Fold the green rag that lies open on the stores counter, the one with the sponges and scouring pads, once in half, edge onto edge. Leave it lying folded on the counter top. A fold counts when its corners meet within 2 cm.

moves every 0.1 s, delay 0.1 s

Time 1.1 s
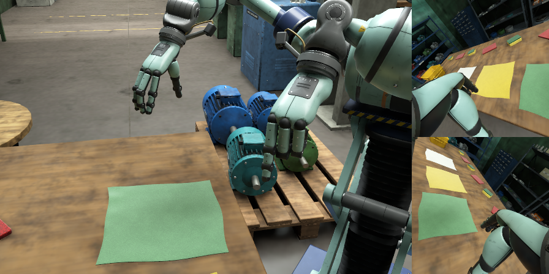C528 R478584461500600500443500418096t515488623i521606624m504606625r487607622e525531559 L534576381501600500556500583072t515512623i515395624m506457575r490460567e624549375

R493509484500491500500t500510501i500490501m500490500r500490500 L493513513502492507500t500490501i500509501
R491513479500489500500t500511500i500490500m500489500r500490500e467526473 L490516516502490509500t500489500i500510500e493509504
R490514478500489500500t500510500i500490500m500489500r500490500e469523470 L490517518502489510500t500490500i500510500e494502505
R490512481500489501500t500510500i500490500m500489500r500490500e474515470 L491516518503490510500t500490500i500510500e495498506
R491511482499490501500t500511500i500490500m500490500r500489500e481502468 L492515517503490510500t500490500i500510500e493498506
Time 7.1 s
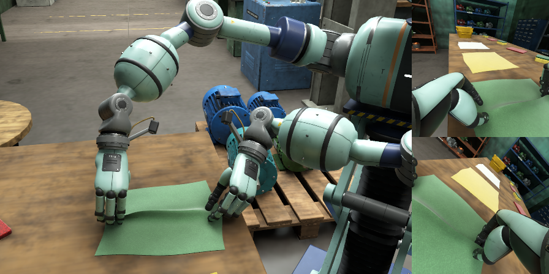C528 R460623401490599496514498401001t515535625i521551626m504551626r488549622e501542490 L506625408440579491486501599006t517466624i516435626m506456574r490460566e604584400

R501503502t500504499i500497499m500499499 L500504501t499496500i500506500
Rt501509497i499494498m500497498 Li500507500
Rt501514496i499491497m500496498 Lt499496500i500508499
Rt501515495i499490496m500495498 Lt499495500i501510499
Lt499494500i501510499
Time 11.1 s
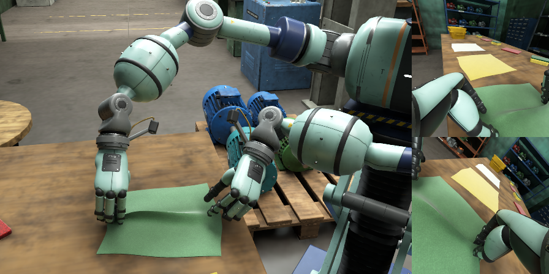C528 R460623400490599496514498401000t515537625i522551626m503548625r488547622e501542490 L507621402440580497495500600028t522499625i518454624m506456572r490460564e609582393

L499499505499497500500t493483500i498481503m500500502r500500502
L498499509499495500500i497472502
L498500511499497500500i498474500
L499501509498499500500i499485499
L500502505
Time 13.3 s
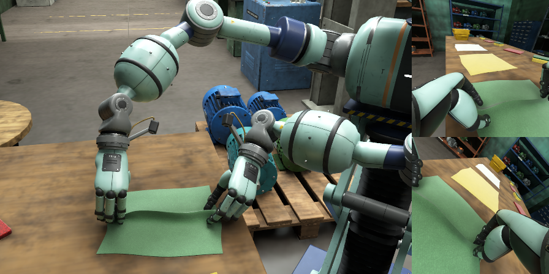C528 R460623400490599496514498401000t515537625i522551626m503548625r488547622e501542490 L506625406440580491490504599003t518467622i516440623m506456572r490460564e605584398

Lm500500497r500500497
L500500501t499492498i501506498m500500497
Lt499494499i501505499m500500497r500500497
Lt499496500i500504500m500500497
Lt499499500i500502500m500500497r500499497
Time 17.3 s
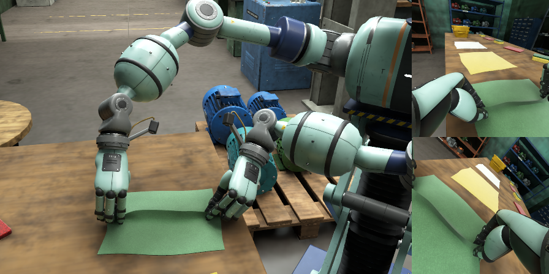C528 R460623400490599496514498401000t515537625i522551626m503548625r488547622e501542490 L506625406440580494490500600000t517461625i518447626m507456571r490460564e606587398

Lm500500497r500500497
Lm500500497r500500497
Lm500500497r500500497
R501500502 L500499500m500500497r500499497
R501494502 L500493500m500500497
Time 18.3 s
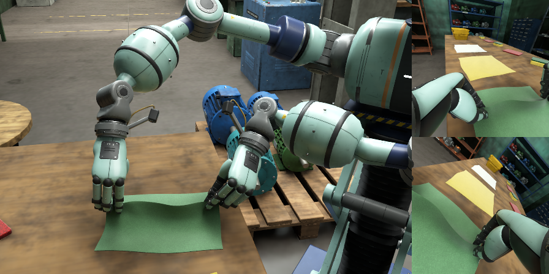C528 R459612400490599495508496400000t515538625i522551626m503548625r488547622e502538495 L505614404440580495492501600000t516461625i516447626m507455563r490458556e606578395

R491469487493510500500e499508489 L492468469497509500500m500500503r500500502e509476482
R490475486491510500500e500507486 L490474464497510500500e510477483
R491478484488511501500 L489478462496512501500r500500501e509482485
R492482485488511502500 L490482464496512501500t499492498i501509497e508489488
R494489488491510502500 L492489470496510501500t500491498i502510497
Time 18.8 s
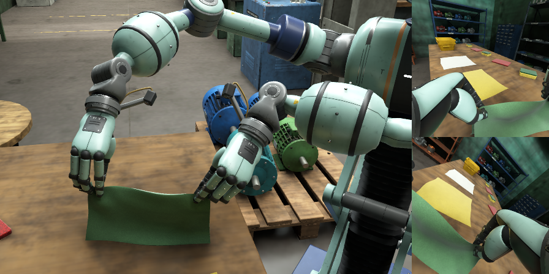C528 R454598391487597480489479403000t515538625i522551626m503548625r488547622e502537495 L499599385440580501511507599000t516461625i516447626m507456567r490458559e612566385

R497494492494506501500 L495494479497506501500t500490497i502511496m500500499r500500499
R499497497497503501500 L498497491t500491497i502510497m500500498
Lt499493498i501509498m500500499
hold
Lm500500501r500500501
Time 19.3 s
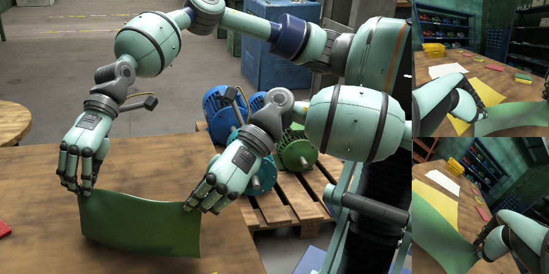C528 R451596387485595474482472406000t515538625i522551626m503548625r488547622e502536494 L497597378439579503518510598000t516462625i516447626m507455565r490458558e613565384

hold
hold
R502498501 L501500503m500500501
L502500503
hold
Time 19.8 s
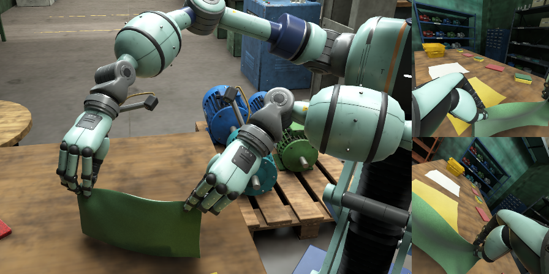C528 R452596387484595474482472406000t515538625i522551626m503548625r488547622e503536494 L497597378439579503518510598000t516462625i516448626m507456566r490458559e613565384

hold
hold
hold
hold
R503502507496500501500 L502503506499500500500
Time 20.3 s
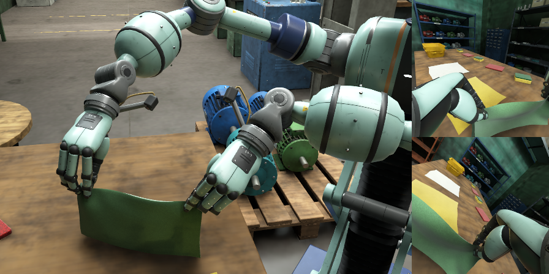C528 R452596387484595474482472406000t515538625i522551626m503548625r488547622e503536494 L497598378439579503518510598000t516462625i516448626m507456567r490458559e613565384

R505506514491500502500 L504506513497500500500
R506510524490500502500 L505509523496500501500
R507510532490500502500 L506511530497500501500
R509510536492500502500 L508512534498500500500e494509508
R510511537495500501500 L508512535498500500500e492507510
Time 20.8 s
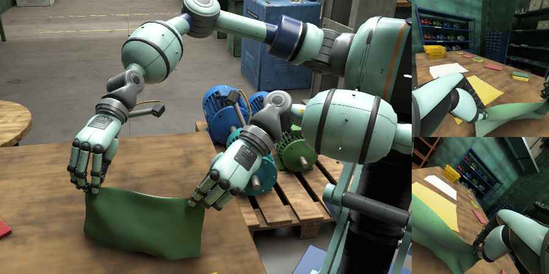C528 R454601397482590460483457411000t515538625i522551626m503548625r488547622e500544514 L499602388438579500518515597000t516462625i516448626m507456567r490458559e612569385

R509515534 L507516534e493510510
R508521532 L507523531
R508524530 L506526528
R508524528 L506525527e495528512
R508520526 L506522524e496530512
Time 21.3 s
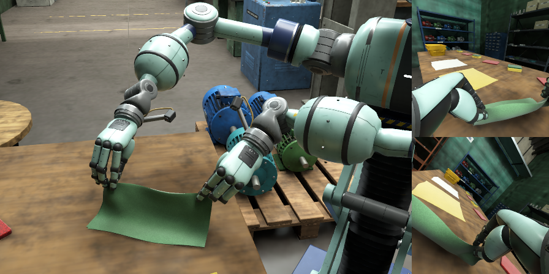C528 R457612413482589457483454413000t515538625i522551626m503548625r488547622e501554530 L502613404438579498518516597000t516462625i516448626m507456567r490458559e609577391

R508515523 L505518522e498527511
R507511519 L504513517e499523510
R506507515 L504510513e500517507
R504502509 L503505508
hold
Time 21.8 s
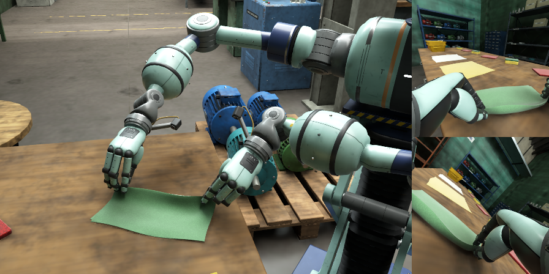C528 R459620422482588457483454413000t515538625i522551626m503548625r488547622e503560537 L504622414439579498518516597000t516462625i516448626m507456567r490458559e608586395

R503496502
hold
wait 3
L501499500
hold
hold
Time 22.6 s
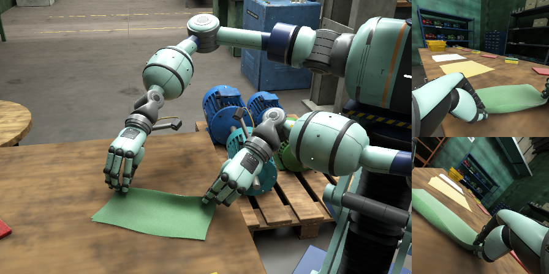C528 R458620422482589457483454413000t515538625i522551626m503548625r488547622e503560537 L504622413438579498518516597000t516462625i516448626m507456567r490458559e608586395

hold
Rt501510496i498492497m501499499r500501500 Lt500493498i501505499m500501501r500501501
Rt500501499i499502500m500508500r499508500 Lt499501499i499496500m500501503r500501503
Rt500490500i499513500m500518500r499519500 Lt499510499i499487500m500500506r500501505
Rt500486500i499517500m500516500r500520500 Lt499514500i498483500m499500506r500501506
Ri500517500m500514500 Lt500512500i499486500m500501503
Ri500508499r501506500 Lm500500502
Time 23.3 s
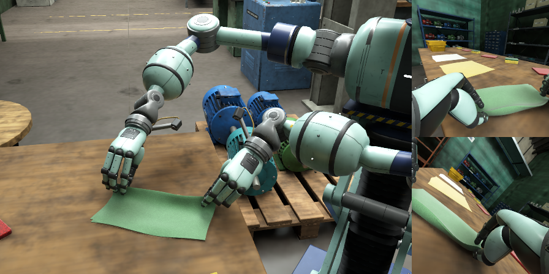C528 R458620422482589457483454413022t515528624i521565626m504564625r487566622e503560537 L504622413438579498518516597012t515472625i515434626m506456573r490460565e608586395

Rt500498500 Li500499499m500500501
hold
hold
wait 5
R504496506 L501498504
R506494511 L501497509
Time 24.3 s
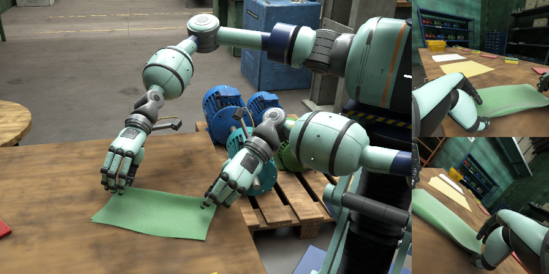C528 R458620423482589457483454413031t515524624i521569625m503569625r488570622e503560538 L504622414438579498518516597017t515476625i515431625m506456574r490460566e608586395

R507492516500499500500 L503495514
R507489519 L505492517
R505481520 L509483517
R499468519 L514471515
R498469516 L513471510e501488494
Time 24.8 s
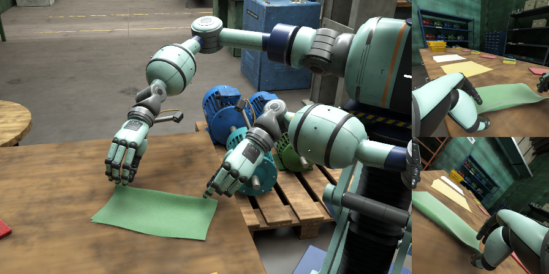C528 R459615430482588457484454413031t515524624i521570625m503569625r488570622e507565547 L507616421438579498518516597017t515476625i515431625m506457574r490460566e606584396

R501483511 L507485505e501492496
L502496502
R505497503
hold
hold
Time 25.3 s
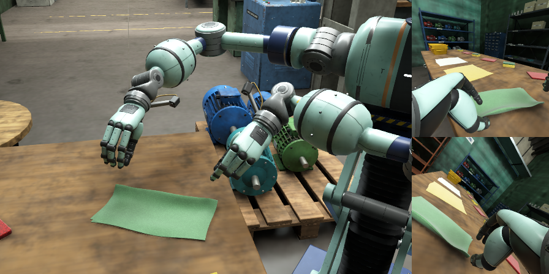C528 R457609433482589457484455412031t515524624i521570625m503569625r488570622e508567548 L509610422439579498518516597017t515476625i515431625m506457574r490460566e606581396

R503488504 L505491501
R499480505 L508482500
R495471505 L511473499e504479488
R493466506 L513467499e504464486
R492462506 L514464499e506456485
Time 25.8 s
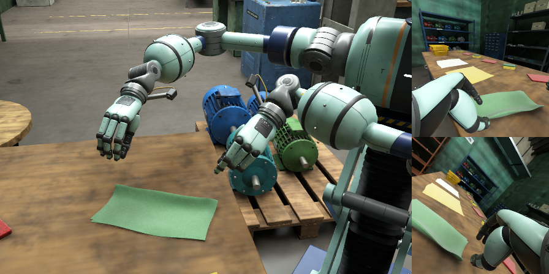C528 R454601433482589457484455412031t515524624i521570625m503569625r488570622e508566548 L512602422438579498518516597017t515476625i515431625m506457574r490460566e607572392

R491464506 L514465499e507457489
R493469505 L512471499e508464491
R495475505 L509477500e508472493
R499485504 L505486501
R502496504
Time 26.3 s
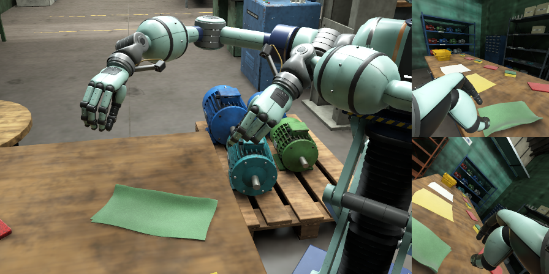C528 R448585435481589457484455412031t515524624i521570625m503569625r488570622e507561546 L518587421438579498518516597017t515476625i515431625m506456574r490460566e610554389

hold
hold
hold
L502499501
hold
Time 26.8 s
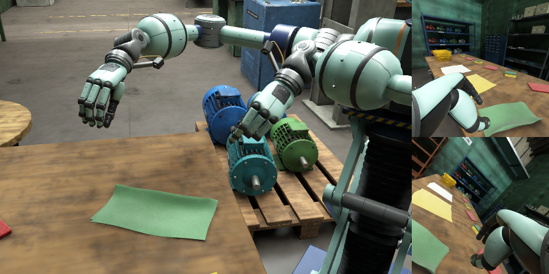C528 R448585435481589458484455412031t515524624i521570625m503569625r488570622e507561546 L518586421438579498518516597017t515476625i515431625m506456574r490460566e610554389

R504499504
hold
R504499503
hold
hold
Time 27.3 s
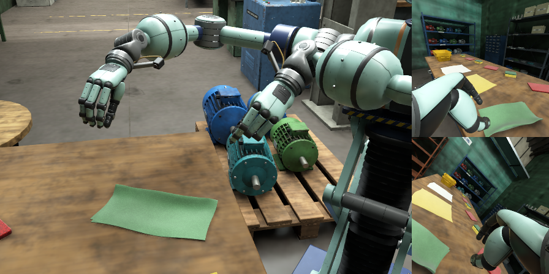C528 R448585435481589457484455412031t515524624i521570625m503569625r488570622e507561546 L518586421438579498518516597017t515476625i515431625m506456574r490460566e610554389

hold
hold
hold
hold
hold
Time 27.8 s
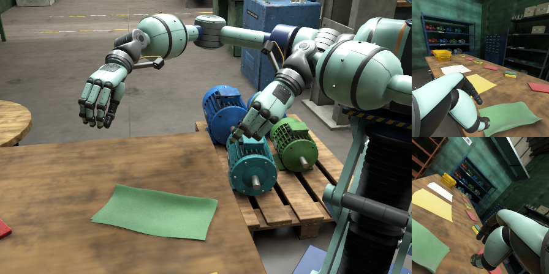C528 R448585435481589458484455412031t515524624i521570625m503569625r488570622e507561546 L518586421438579498518516597017t515476625i515431625m506456574r490460566e610554389

done
